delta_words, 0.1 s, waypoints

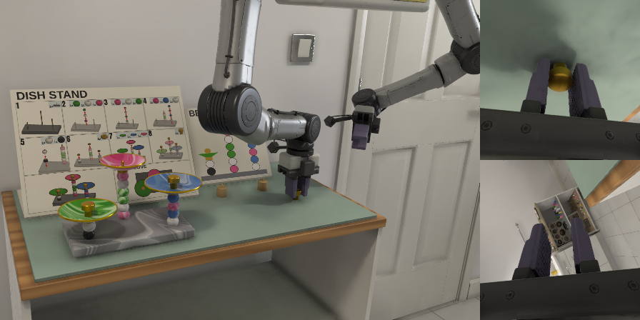R 352 334 1342, -26 44 -86, 13 90 42, 26. L 173 450 1229, 0 100 0, 88 -1 47, 25. Base. Camera 1304, 2 29 96, 100 -5 0

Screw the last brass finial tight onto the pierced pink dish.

R right 0 tipaway 0 L up 10 tipaway 0 close 25 B500500500
